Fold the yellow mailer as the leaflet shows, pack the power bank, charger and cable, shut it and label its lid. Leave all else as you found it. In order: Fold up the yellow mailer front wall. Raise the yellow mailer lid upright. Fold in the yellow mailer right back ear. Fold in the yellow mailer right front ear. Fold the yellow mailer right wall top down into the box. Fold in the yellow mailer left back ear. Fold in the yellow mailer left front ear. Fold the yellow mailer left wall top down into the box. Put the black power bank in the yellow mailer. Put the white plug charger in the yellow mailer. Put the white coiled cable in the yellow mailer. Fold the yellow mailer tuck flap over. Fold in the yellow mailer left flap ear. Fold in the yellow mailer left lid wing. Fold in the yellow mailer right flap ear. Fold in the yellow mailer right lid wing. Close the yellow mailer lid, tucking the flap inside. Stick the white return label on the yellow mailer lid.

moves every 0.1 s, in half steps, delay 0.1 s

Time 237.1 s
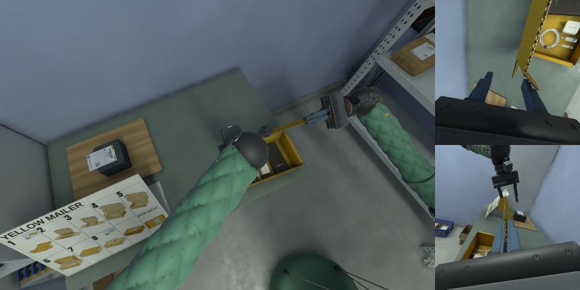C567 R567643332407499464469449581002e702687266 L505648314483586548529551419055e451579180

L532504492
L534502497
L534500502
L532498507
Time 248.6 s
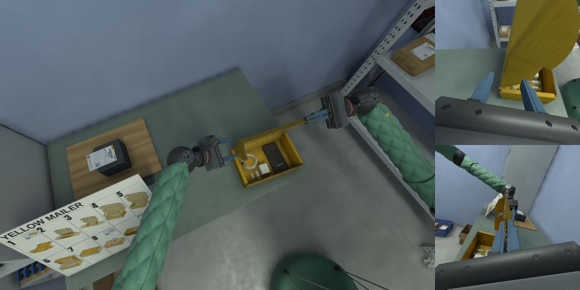C567 R567643332407499464470449581002e702687266 L508670319572555542534525409051e455613172

L486462483495494517500
L481452479494492524497
L492442479501492529500
L503438477504490532491e484436487
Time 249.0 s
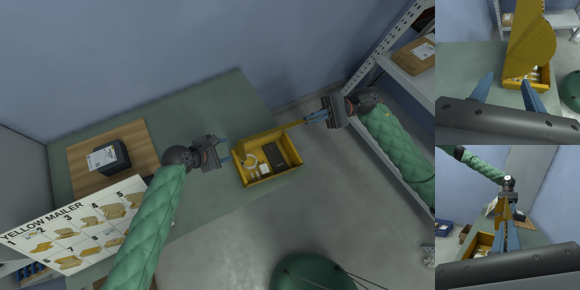C567 R567643332407499464470449581002e702687266 L504662315561566543534527410054e451604168

L511436474505488535500
L514432473506486535500
L516434474506488535500
L517436477505488535496
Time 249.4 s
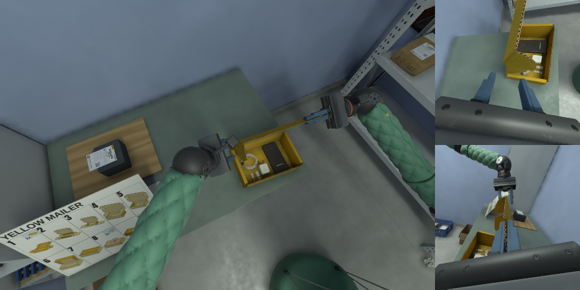C567 R567643332407499464470449581002e702687266 L505649309539577551534540415045e448590162

L518438479505488535500
L522440484505488535496
L539458495499486532500e507470549
L556478511494486528497
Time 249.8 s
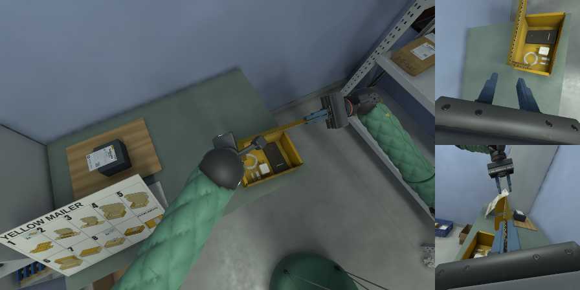C567 R567643332407499464470449581002e702687266 L509636306514582556530550419037e447581161

L567492522492486525500
L566498524490486524497
L562502523492486523500
L557504520493486521500
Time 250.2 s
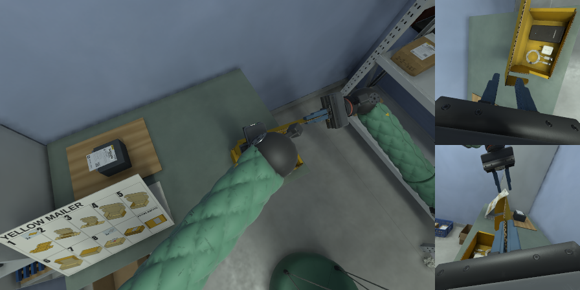C567 R567643332407499464470449581002e702687266 L522635310493586551529551419031e451577179

L547504516494492513500e531494579
L533500514498496506500
L519498506
hold
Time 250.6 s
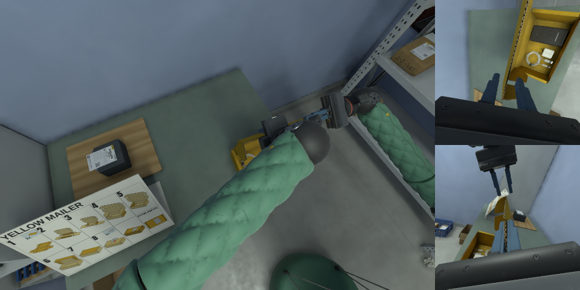C567 R567643332407499464470449581002e702686266 L531636314483586548530551419031e456575194

hold
L501498498
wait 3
L503498499
hold
hold
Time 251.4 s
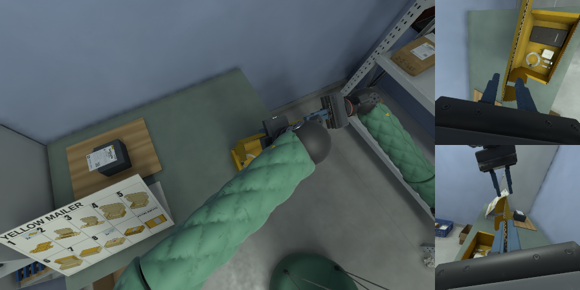C567 R567643332407499464470449581002e702686266 L531636314483586548530551419031e457575195

hold
L494504499500500500495
L487512501500500500491
L487522505
L491526511499500502497
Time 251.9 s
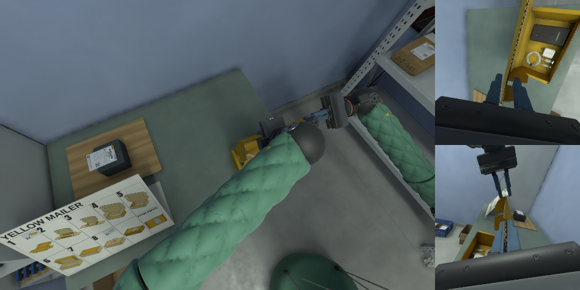C567 R567643332407499464470449581002e702686266 L529638315483586548530550419022e456576194

L495528515
L500524515500500500492
L502516510
L500508504
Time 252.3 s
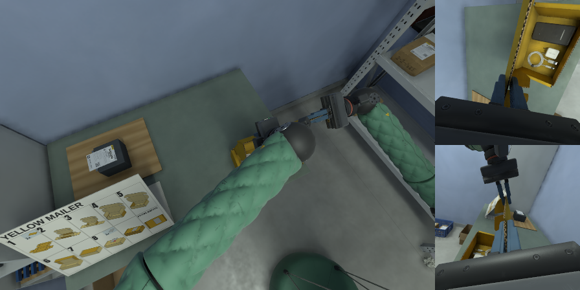C567 R567643332407499464470449581002e702686266 L527645318483587547530550419010e457579196

hold
L503498499
L503496499502500501490
hold
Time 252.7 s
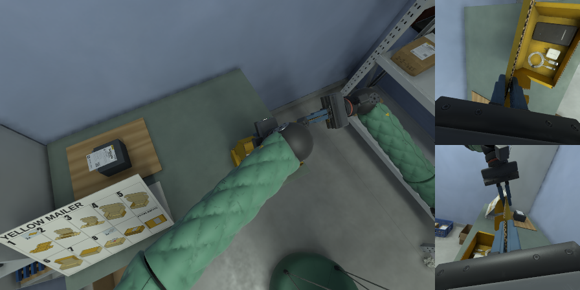C567 R567643332407499464470449581002e702686266 L527646318483586547530550419003e457580196

L503498499
hold
hold
hold
R503500499500500500515 L503500499
R503500499500500500512
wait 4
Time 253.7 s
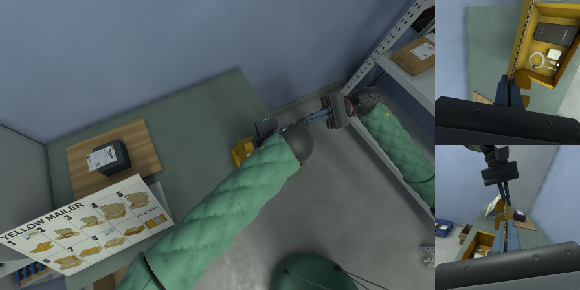C567 R567643332407499464470449581002e702686266 L527646318483586548530551419002e457581196

hold
hold
R505494498500500500510
R514494502
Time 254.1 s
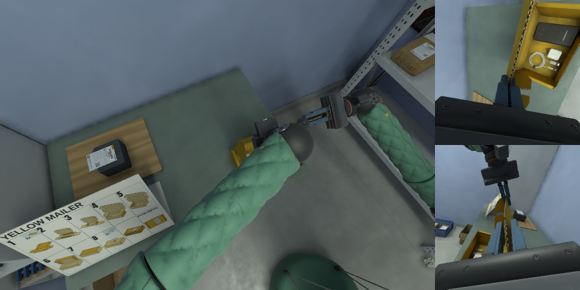C567 R567643332407499464470450581014e702686266 L527645319483586548530551420002e457580196

R524494506
R529496508
R534496508
R541496511
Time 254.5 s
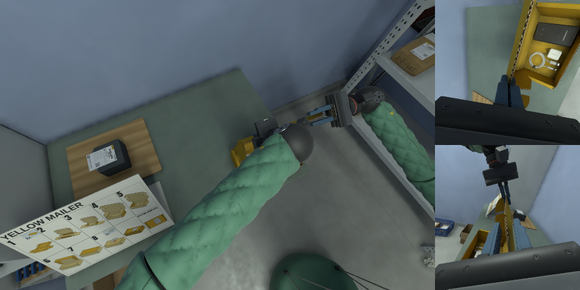C567 R571643334407499464469450581024e705686266 L527646319483586549529552420002e457580196

R549494517
R557494520500500500500
R558494523501500498509e521496511
R546494531502504494500 Le507498514
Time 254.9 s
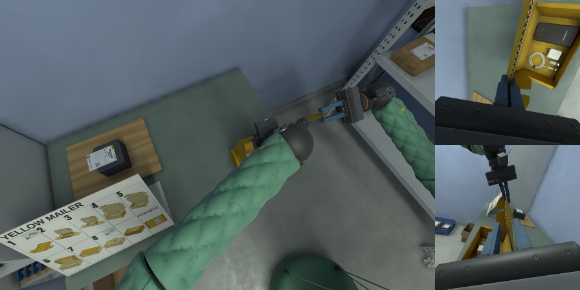C567 R582642338407499464469450581024e711685266 L527646319483586549530551420002e457581196

R527494533504506491521
R511490540504508486500 L503500499
R497494542505510483508
R482492536508512482500
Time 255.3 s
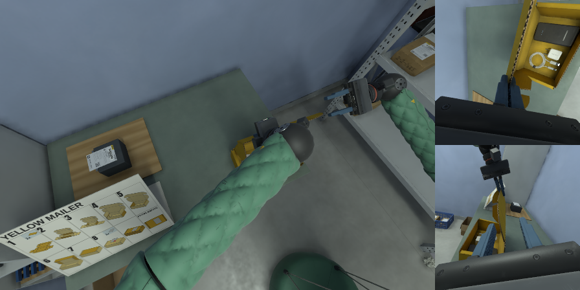C567 R586641346405508469469450581053e716681270 L527645319483586548530552420002e457580196

R475494528507512483500
R468498514504508486500
R461502505504506491500
R464504497502504494500
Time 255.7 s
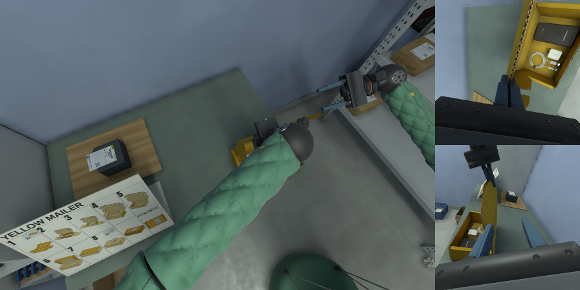C567 R580641351405520476469450581053e715675277 L527645319483586548530551420002e457580196

R476502494502502496506
R496506485
R511510479
R517514475500502500496e507520483
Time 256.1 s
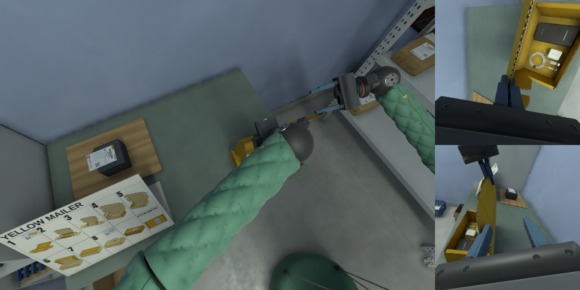C567 R576643349405522477469450581059e713675278 L527645319483586548530552420002e457579196

R514514473
R506516470
R501514472
R496514470
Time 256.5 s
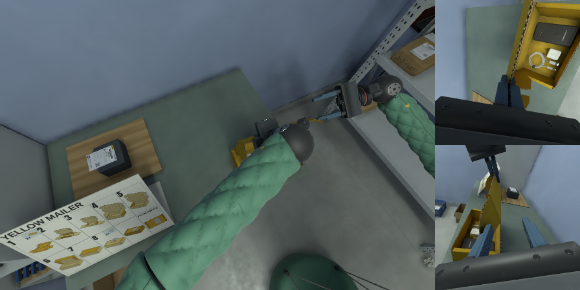C567 R578646344405522478470450581055e716679274 L527646318483586548529551419002e457580196

R493512471
R489508471
R483506473
R478504475
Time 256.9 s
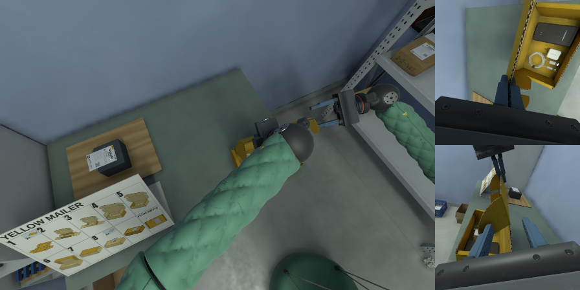C567 R575649338405522478470450581055e717681271 L527646319483586548529551419002e457580196

R476502479
R474498484
R472496490
R471492496
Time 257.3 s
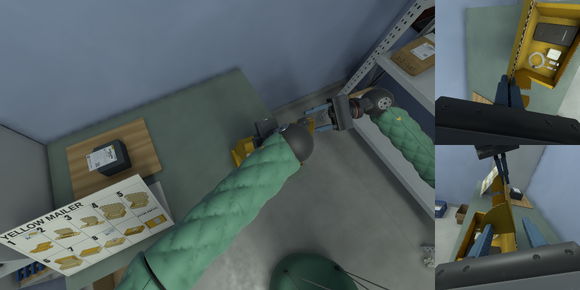C567 R570650335405522478470450581056e715682270 L527646319483586548529551419002e457580196

R472490499499500502485
R477494492
R483500484500500500466
R488500488
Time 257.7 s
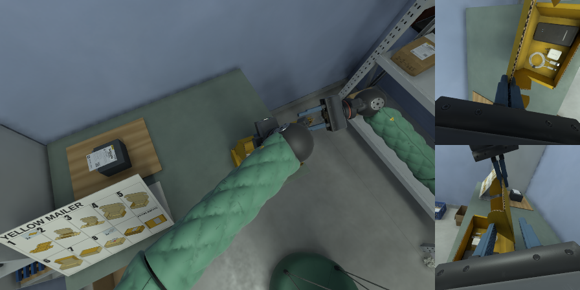C567 R564649333405522478470450581032e710682271 L527646319483586548529551419002e457580196

R490496498500500500490
R492494503
R494494504
R498492504
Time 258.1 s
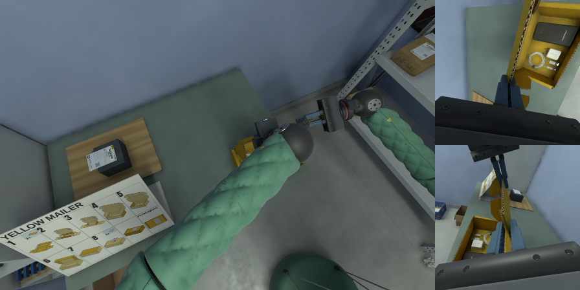C567 R562649333405522478469450581012e708682272 L527646319483586548529551419002e457580196

hold
hold
hold
hold
hold
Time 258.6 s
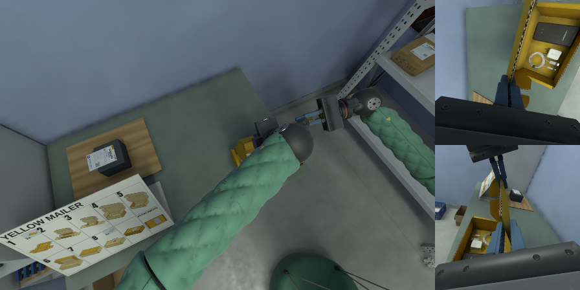C567 R562649334405522478469450581012e708682272 L527646319483586549529551419002e457580196

R505500498500500500513
R509502495500500500528
R520502498e499504493
R532500503502500501527
R538500508
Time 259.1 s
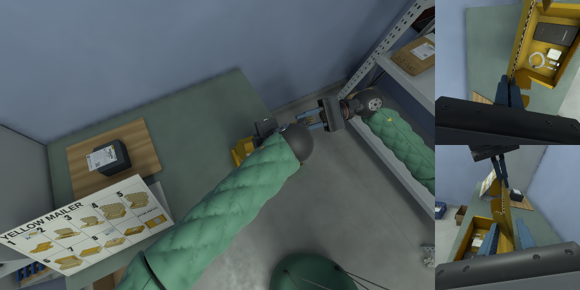C567 R563649333405522478469450581041e709682271 L527646319483586549529551419002e457580196

R544500510
R546498514
R547496516
R529498508
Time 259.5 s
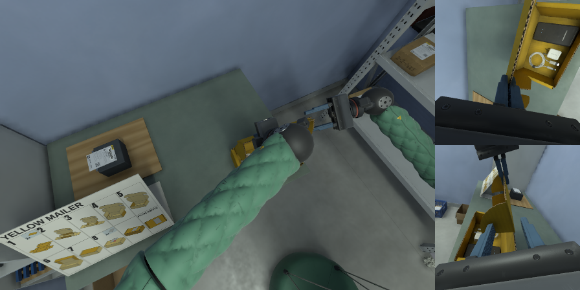C567 R572650336405522478469450581050e715682270 L527646319483586549529551419002e457580196

R513498501
hold
hold
R499498497
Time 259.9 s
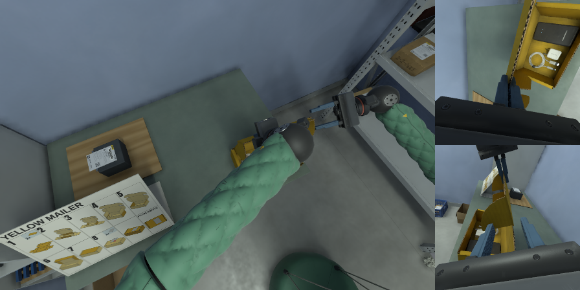C567 R576650337405522478469450581050e718681270 L527646319483586548529551419002e457580196

R485498494
R472498488
R455496487
R446492488500500500490
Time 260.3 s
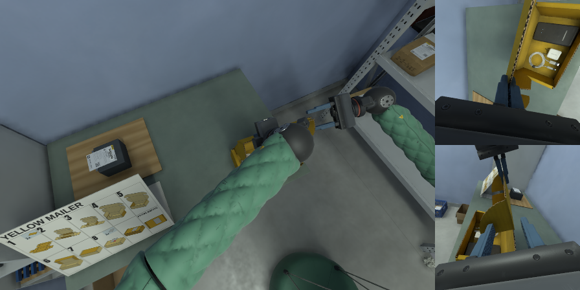C567 R572650336405522478469450581050e716681270 L527646319483586548529551419002e457580196

R456494485
R475500483500500500472e468508497
R486500487
R491496496499500502487
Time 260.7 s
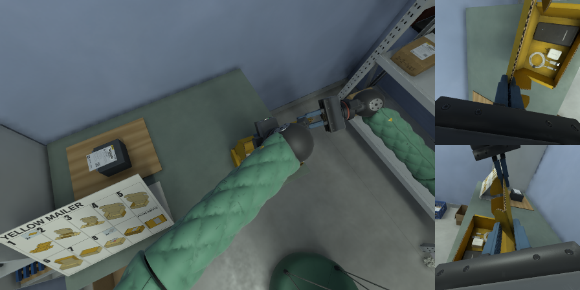C567 R563650333405522477469450581022e709682271 L527646319483586548529551419002e457580196

R494494504
R496496505500500500500
R498494504
L503498497498500499500
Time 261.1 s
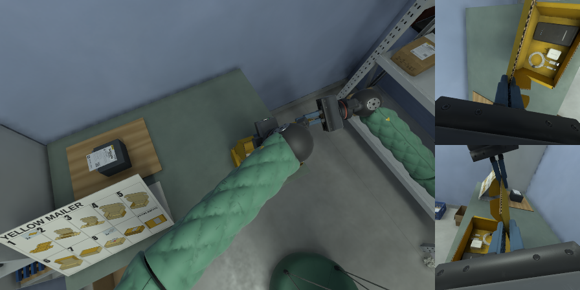C567 R562649334405522477469450581009e707682271 L527646319483586548529551419002e457580196

hold
R503496499500500500503
R503496499500500500503
R503496499500500500503
R503496499500502500495
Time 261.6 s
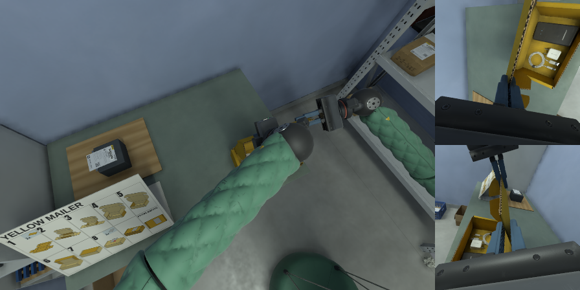C567 R561649334405522477469450581012e707682272 L527646319483586548529551419002e457580196

hold
R503496499499500502500
R503496499
hold
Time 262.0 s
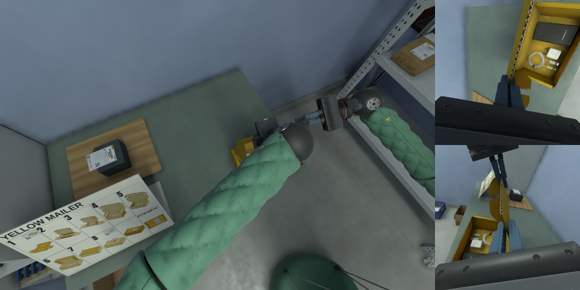C567 R562649334405522478469450581007e707682272 L527646319483586548529551419002e457580196

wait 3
R504494500
hold
hold
R505496498500502500518
R511498496500502500533
R522500499
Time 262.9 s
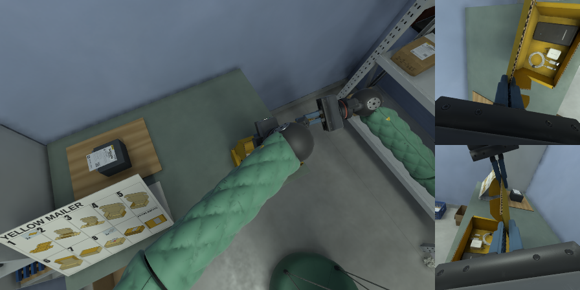C567 R562649334405522478469450581007e708682272 L527645319483586548529551419002e457580196

R532500503499500502528
R539498506
R542498509
R547498512
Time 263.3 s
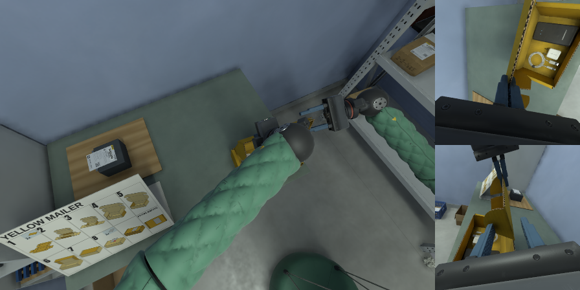C567 R568649334405522478470450581050e712682270 L527646319483586548529551419002e457580196

R549498513
R534498506
hold
L501500498
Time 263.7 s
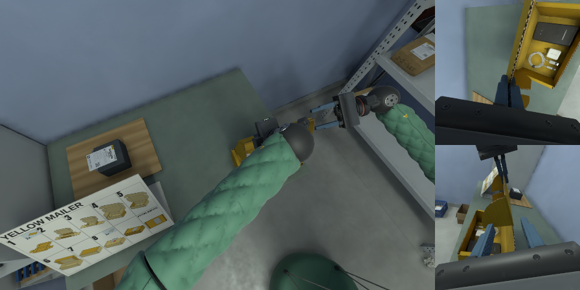C567 R576649337405522478470450581050e719681270 L527646319483586548529551419002e457580196

hold
hold
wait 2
R500498500
hold
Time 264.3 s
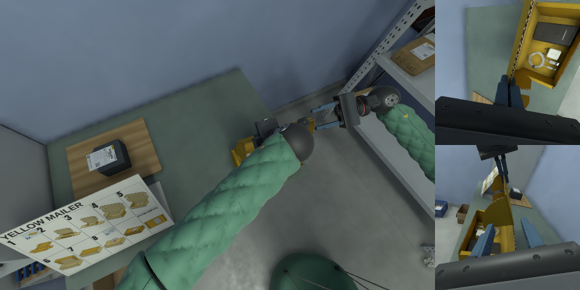C567 R576649337405522478470450581050e719681270 L527646319483586548529551419002e457580196

hold
hold
R499496508494500498504
R496494520489500495503
R494494530485500494500
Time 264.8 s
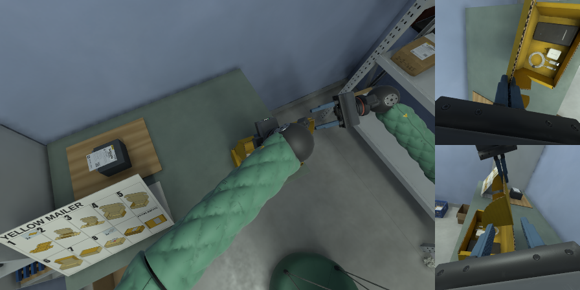C567 R576650338405522477469451582050e718681270 L527646319483586548529551419002e457580196

R494496539481500494500
R494498545475500491500e460480537
R494500545475500491503
R493510541481500494500
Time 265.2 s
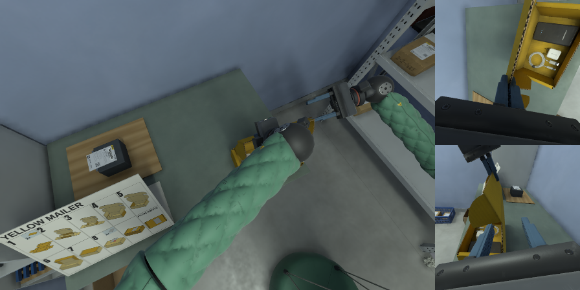C567 R574649346406523474467465588053e713677277 L527645319483586548529551419002e457580196

R495522533489500495500
R493534525
R493540521498502499500
R494542515
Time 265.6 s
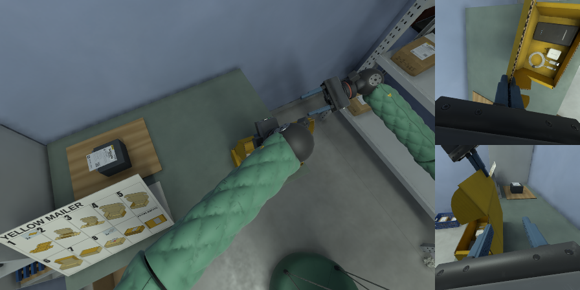C567 R572654354407524471466475591056e709675280 L527645319483586548529551419002e457580196

R495542511
R495534507
R496524505
R499512502
